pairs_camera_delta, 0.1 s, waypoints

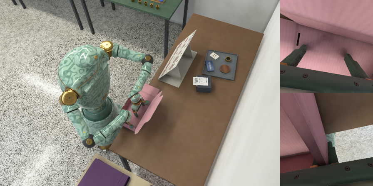R -147 231 1853, -21 36 91, -48 77 -42, 9. L 1 135 1900, 20 56 80, -45 78 -44, 100. Base. Camera 1715, -7 -52 -85

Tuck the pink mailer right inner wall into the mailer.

R: position x=-2 y=+1 z=+1 rotation rx=+0.6 ry=-1.1 rz=+0.2 grip=-9 | L: position x=+0 y=+1 z=+0 rotation rx=-0.1 ry=+0.4 rz=-0.1 | base forward=+0 left=-91 turn_left=+0.0
